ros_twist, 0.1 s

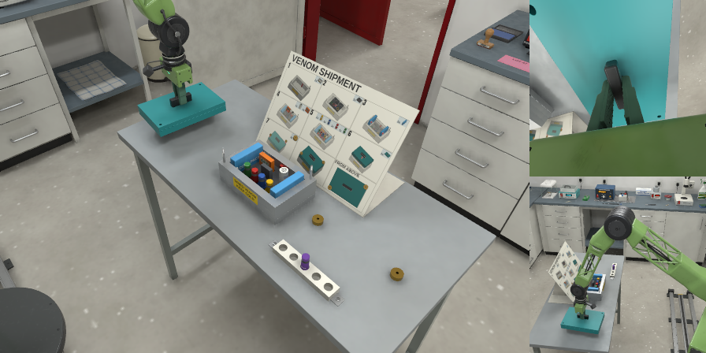R 811 230 104, 0 0 -100, -32 95 0, 16. Base. Camera 721 -900 818, 22 70 -68, 95 -31 -1

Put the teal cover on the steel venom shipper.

twist: {linear: {x: 0.048, y: -0.097, z: 0.087}, angular: {x: 0.00, y: 0.00, z: 0.46}}
gripper: {position: 0.000}
cmd_vel: {linear: {x: 0.000, y: 0.000}, angular: {z: 0.00}}
